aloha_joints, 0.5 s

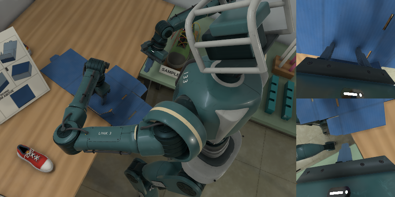R joints 83 55 -102 122 86 -57 -26, 364 -132 856, -1 37 -93, 100 1 0, 0. L joints 64 33 -80 99 68 -89 -25, 441 118 815, 0 0 -100, -100 -2 0, 65. Torso joints 375. Base. Camera -32 585 1838, 25 -50 -83, -78 -61 13
[1.118, 0.572, -1.392, 1.725, 1.187, -1.556, -0.430, 0.59, 1.444, 0.964, -1.788, 2.123, 1.508, -0.990, -0.459, 0.00, 0.375, 0.000, 0.000, 0.000]

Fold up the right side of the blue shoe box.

[1.111, 0.570, -1.397, 1.718, 1.181, -1.548, -0.433, 0.59, 1.350, 0.865, -1.811, 2.039, 1.420, -0.908, -0.428, 0.00, 0.375, 0.000, 0.000, 0.000]
